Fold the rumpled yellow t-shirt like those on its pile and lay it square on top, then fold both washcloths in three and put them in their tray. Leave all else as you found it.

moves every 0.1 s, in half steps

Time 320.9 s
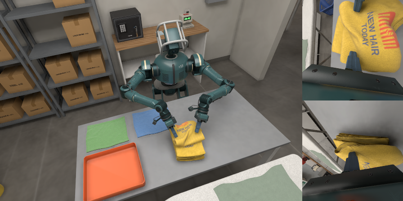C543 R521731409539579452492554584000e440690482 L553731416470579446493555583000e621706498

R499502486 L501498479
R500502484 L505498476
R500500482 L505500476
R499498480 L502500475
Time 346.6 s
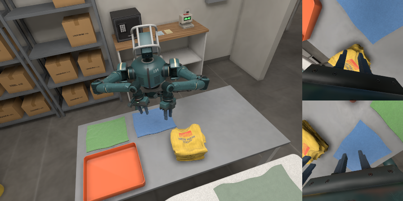C543 R472714450516598491408518534034e393675481 L510713435497597475567520571034e572685485

R543512568502476508500 L516512533504518493500
R544512568502476508500 L515510529506518492500
R546512565502476508500 L515508527504518493500
R549516560500476508500 L516512525504518493500e520492514
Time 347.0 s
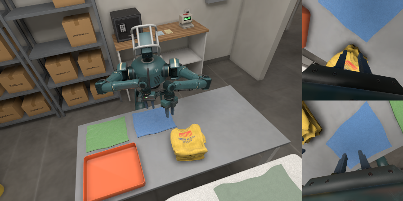C543 R481716464512599494403513518034e401674479 L513715441499598478576515563034e576686487

R549518559500476508500 L516514525504518493500e518486514
R544518557502476508500 L514514524504518493500e515494511
R541516554501476506500 L509518521504516493500e510502506
R539516553499478506500 L508522517504514491500
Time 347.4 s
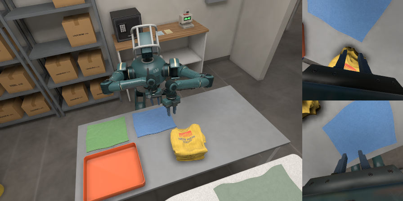C543 R491721477508600497400508499034e411674477 L517718447499598482587510549034e581685491

R537516551500480508500 L509526514504510489500
R529520547500484508500 L511528512504510491500
R528526541501488504500 L511530512503510495500
R529530538502488501500 L509532512501510496500
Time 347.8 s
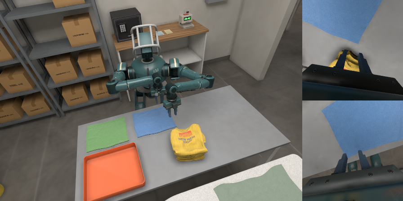C543 R498726488504600497401504488034e421674476 L519724450502599484591504542034e582687491

R529532538503488503500 L509534510501510496500
R526532533501490504500 L508534508503510497500
R523532528500492502500 L506534509503510497500
R520532524502492501500 L504534509501508498500
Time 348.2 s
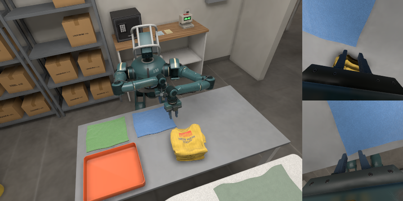C543 R504733495502600499402501480034e430677476 L520732452504599486594501534034e584690492

R520532522502492501500 L506534507501508498500
R520530522500492502500 L506532507502508500500
R517528521500492500500 L503530505502508500500
R515524519500494500500 L503526503501506498500
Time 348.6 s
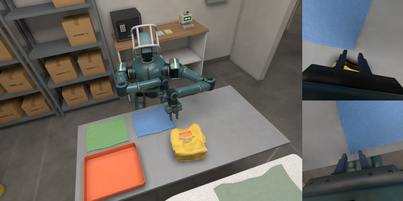C543 R508740499501600499403500474034e436680476 L521739453504599487596500529034e586694494

R512520516502494501500 L502522501501504498500
R508510508 L500512500500504500500
R502502501500500500500 L500504500
L500500500500500500500
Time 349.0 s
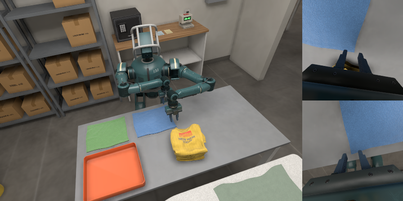C543 R509742501500600500404500473034e438682477 L521742453504599487596499527034e586695494

hold
R500502500 L500502500
R498508500 L500508500
R498516500 L498514500
R498522500 L498520499502500501500
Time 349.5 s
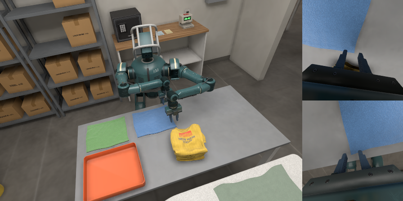C543 R509744501500600500404500473034e438682476 L521743453504599487596499527034e586696494

R498526500 L495526495504500501500
R498528500 L495528495
R498528500 L495528497502498501500
R499522502 L498524500
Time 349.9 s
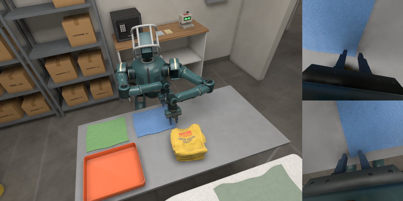C543 R509750501500600500404500473034e438685476 L520749452504599490596499528034e585699493

R498516500 L498518500
R500508498 L500510500
hold
R500500500
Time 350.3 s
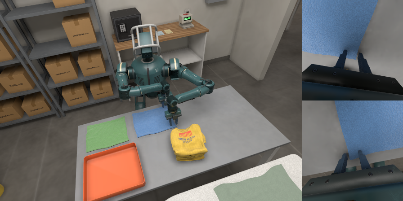C543 R508752501500600500404500473034e438687476 L520752452503599490596500528034e585700493

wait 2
R500502500 L500502500
R500504500 L500504498
R500506500 L500506498502500500500
R500506500 L500506500
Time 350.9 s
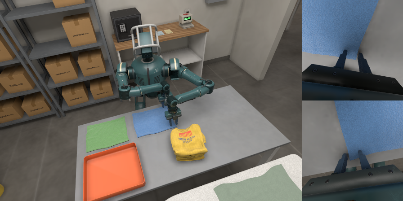C543 R508753501500600500404500473034e438687476 L520752452503599490596499528034e585700493

R500504500 L500506500
R500504500 L500506500
R500506500 L500506500
L500506500
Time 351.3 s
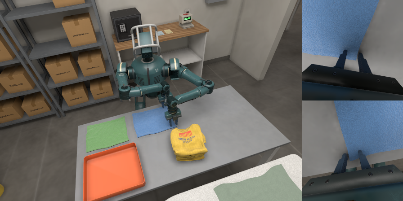C543 R508753501500600500404500473035e438687476 L520753452503599490596500528034e585701493

hold
hold
R500504500500500500466 L500506500500500500490
L500506500500500500490
L502506500500500500490
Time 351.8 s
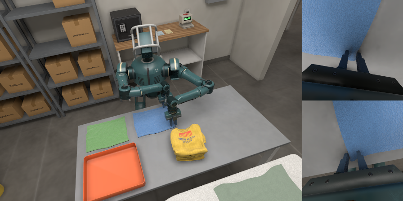C543 R508753501499600500404499473021e439687476 L520753452503599490596500528024e585701493

L502506501502500500490
L502506501501500498490
L502506500500500498493
L502506500500500500493
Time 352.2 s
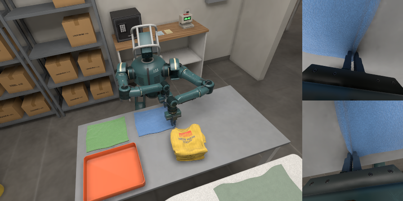C543 R508753501500600500404500473005e439687476 L520753452503599490596500528008e585701493

hold
hold
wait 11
R498498499 L500498500
R494490499 L496488499501500498500
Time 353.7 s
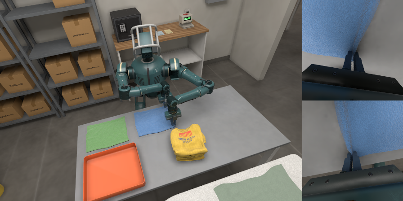C543 R508753501500600500404500473005e438687476 L520753452503599490596500528008e585701493

R489480498 L491480496
R487472499501500498500 L487474495
R483470496 L482474494501502498500
R478470493501498498500 L479474490503502493500
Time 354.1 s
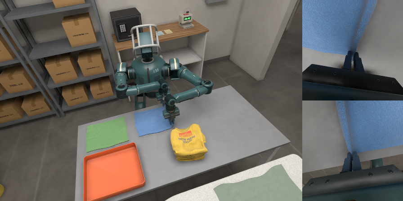C543 R505747500501600500404501473005e434685475 L517747451505600491596498527008e582698490

R473472492504500491500 L474472487502500489500
R467474491505500487500 L469472489503500487500
R465478490505500485500 L464476488505500485500
R466484487507500484500 L464484488504500483500e437472469
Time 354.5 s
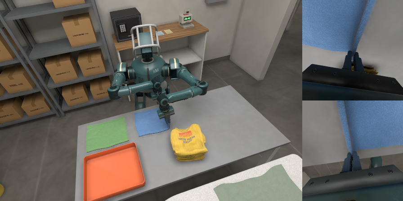C543 R498742498510599503404511473005e421684474 L510742449514599494596488527008e571694483

R464490488506500482500 L464490488504500483500e432460473
R462494488506500482500 L463494490506500482500e431460477
R465500490506500482500 L461500491506500482500e426462480
R469508491506500482500 L463508492504500483500e427470484
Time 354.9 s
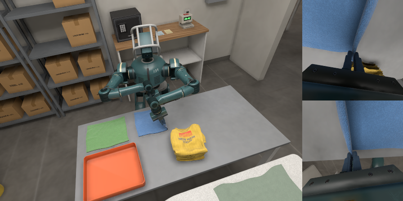C543 R490740495526596508407527474005e404689475 L501741446529596499592472526008e555685478

R469516491507500484500 L467514491504500483500e432480489
R469520491505500485500 L469518491505500485500e430484492
R472524492505500487500 L472522492505500487500e435488495
R474526494506500488500 L474526494504500489500e446502496
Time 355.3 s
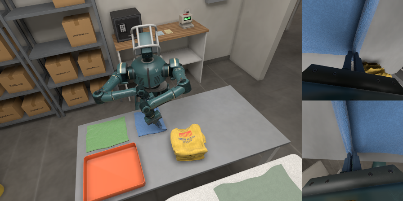C543 R484744494535593512411537475005e390696479 L495744445539592502589462525008e540682476

R478526495504500491500 L480526494502500491500
R485524495503500493500 L485526497501502494500
R491520498501500496500 L491524498
R494518499 L498520499500500500500
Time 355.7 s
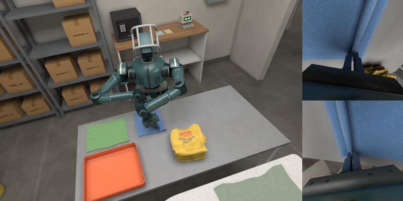C543 R480750493540590514413543475005e383702483 L492750444544590503587457524008e533685475

hold
R500504500
hold
hold
hold
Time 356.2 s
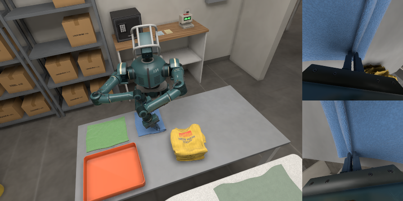C543 R480751493540590514413543476005e382702483 L492751444544590503587457524008e533686475

R502496500496500509521 L500498500497500507518
R502492500494500518500 L500496500494500518500
R502492500491500525500 L500496500492500527500
R498496500489500531500 L498496500491500531500
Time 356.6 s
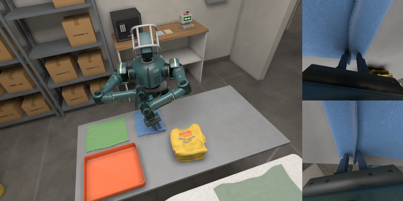C543 R480750493527596508408528474026e389698480 L491751444530595499592472526026e540685476

R498500500487500534500 L498498500489500533500
R500502500489500533500 L500502500489500533500
R500504498492500528500 L498504500492500528500
R500506498493500522500 L498504500493500522500
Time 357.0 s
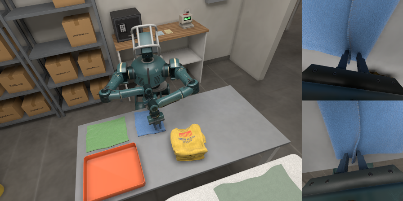C543 R480750492503600501404504472026e403691475 L491751444507599491596495527026e554686478

R500504500494500512500
R500500500499500504500 L500500500499500504500
hold
R500500500
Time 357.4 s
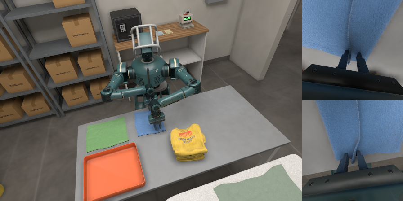C543 R480751492500600500404500472026e407689474 L491751444503599490596500527026e558686479

hold
R498500500500500500509 L498500500502500500508
R489500498 L491500498
R480500494 L480498494
R472498492 L471498490
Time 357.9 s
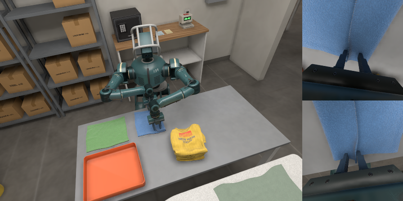C543 R478751492500600500404500472026e405689475 L489751443504600491596499527034e555687478

R465494492 L467496489
R461490491e454490513 L462490488
R458486489501502498500e449486518 L458486487498500499500
R456478488e445488521 L456478488498502499500
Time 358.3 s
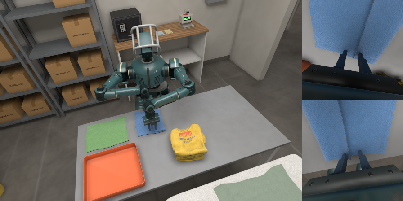C543 R469748490501600500404501473035e395688478 L481749440504599490596499527034e547686476

R452472487500502500500 L456470486498502500500
R452478487 L451476485498502500500
R452488487 L448488487498502499500
R452498489500502502500 L448498489498502499500
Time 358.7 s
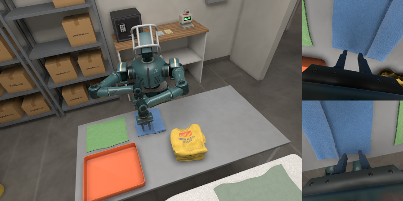C543 R460744487501600500404501474035e383686483 L471744438504599489597499526034e535685475

R455502490 L453502490
R458502489500502500500 L457502492498502500500
R462500488 L459500493
R469500491 L466500496
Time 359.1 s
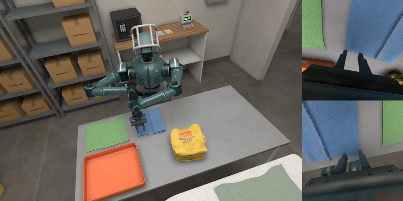C543 R450744485501600500403501475035e374688489 L461744435505599488597498525034e524686476

R478502493 L475500498498502500500
R488502494500502502500 L487500499
R496500499 L496500499
hold
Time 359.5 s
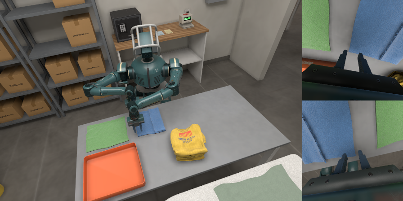C543 R446744483500600500403500476035e371688491 L456744435504599487597499524034e521686476

hold
R500508500 L500508500
R502518501 L498516500502498500500
R503524505 L497524503
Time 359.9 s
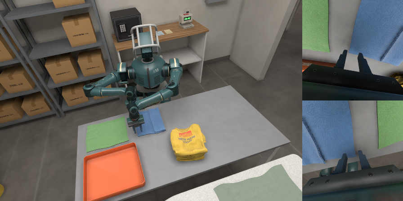C543 R446747484500600500403500476035e371689491 L456747435505599488597498524034e520687476

R503526505 L497526503502500501500
R503524505 L497524503
R501520504 L498520500502500501500
R500510502498500499500
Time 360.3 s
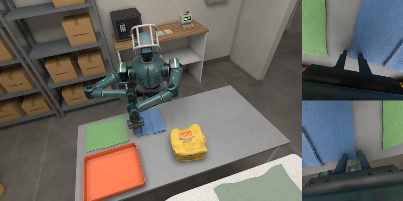C543 R447752485500600500403500476035e372692490 L456752436504599490597499524034e520690476

L500502500
R500500500
hold
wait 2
L500502500
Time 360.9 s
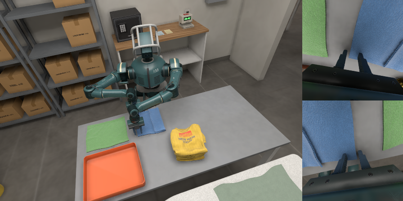C543 R447752485501600499403501476035e371692491 L455752436504599490597499524034e520690476

R500502500 L500504500
R500504500 L500506500
R500506500 L500506498
R500506500 L500506498
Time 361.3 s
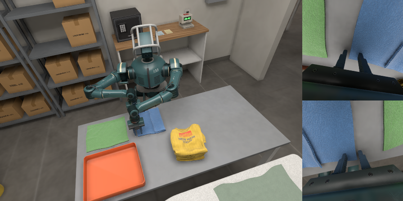C543 R447753485501600499403500476035e371692491 L455753435504599490597499524034e520691476

R500506500 L500506500
L500506500
R500504500 L500506500
R500506500 L500506500
hold
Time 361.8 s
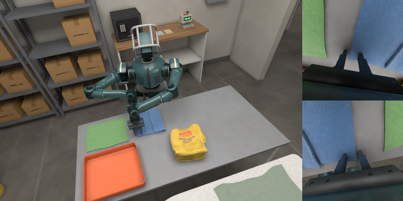C543 R447753485501600499403501476034e371693491 L456753435504599490597499524034e519691476

hold
R500504500500500502466 L500506500500500500466
hold
hold
hold
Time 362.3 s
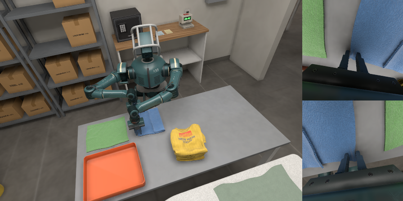C543 R447753485500600499403500476017e372693490 L456753435504599490597499524017e519691476

hold
hold
hold
hold
hold
hold
R498504500
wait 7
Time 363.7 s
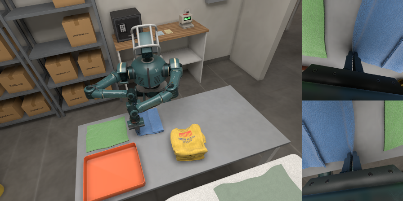C543 R447753484500600499403500476005e372693490 L456753435504599490597499524004e519691476

R500498500 L502498501
R502490501 L507488503
R507480503 L511478502500502502500
R511474504502502500500 L513472501
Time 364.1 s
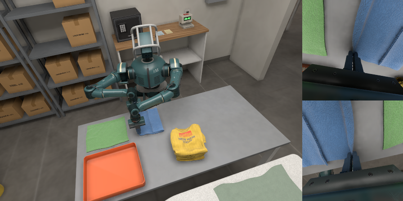C543 R448750485500600500403500476005e373691490 L457750436503599490597500523004e522690476

R515472505 L517470502502502500500
R517472504500502502500 L520468506502502500500
R522470505499500506500 L522468507499502504500
R526468506498500509500 L526470506498502509500
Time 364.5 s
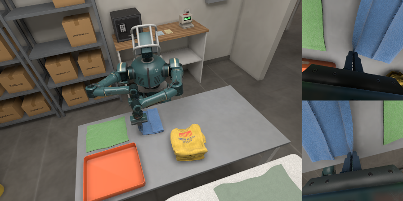C543 R452743486497600500403497477005e377688487 L462743437501599489598501522004e528686476

R534470506496500511500 L532470507496500511500
R539474507497500513500 L539470509495500513500
R541480509495500515500 L545476510495500515500
R543484508494500518500 L547482510496500517500
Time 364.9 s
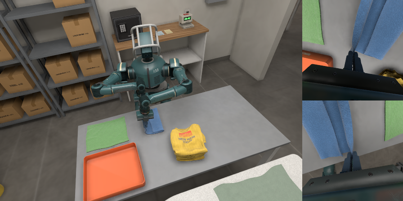C543 R461738488487599497404486477005e391682480 L471737439490598486597513522004e543683476

R545490510494500518500 L550490511496500519500
R545496510494500518500e589474484 L550498513494500520500
R543504510494500518500 L548506511494500520500
R543512510494500518500 L545514510496500517500
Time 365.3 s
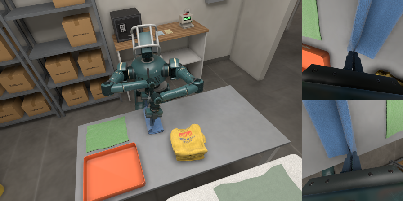C543 R471737490473596492407472478005e411676476 L482737442476595481594528521004e562686480

R539520509493500516500e582480501 L541522509495500515500
R535522510495500513500e576472509 L537526508495500515500
R528524508496500511500e561490506 L530528505497500513500
R526526504498500509500 L525528502498500509500
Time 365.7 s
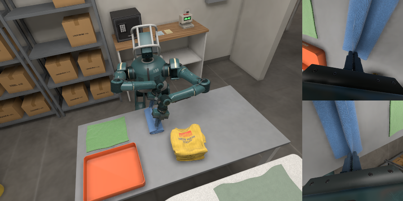C543 R478743492463592489410462480005e427673477 L489743443466592478590538520004e575692486

R519528504497500507500 L521528501497500507500
R515526505497500507500 L517526502497500507500
R509522504 L511524502
R505518503 L504522501
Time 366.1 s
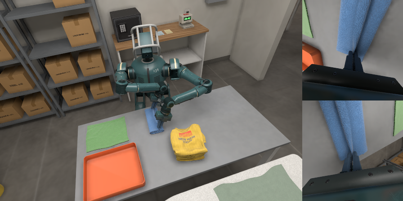C543 R481748493460591488411458480005e435676477 L492748444463590477589542519004e580696489

R500510502
L500504500
R500500500
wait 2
R501498498502500491500 L501498496502500491500
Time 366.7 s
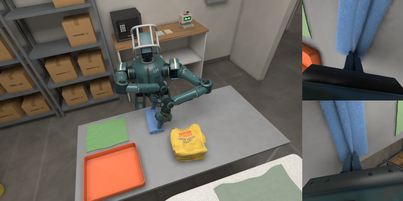C543 R481749493460591488411458480005e435677477 L492749444463590477589541519004e580696489

R503496495506500480500 L503496493506500480500
R503496493507500478500 L502496491507500476500
R505496495508500480500 L502494491507498478500
R503496497505500487500 L503496495505498485500
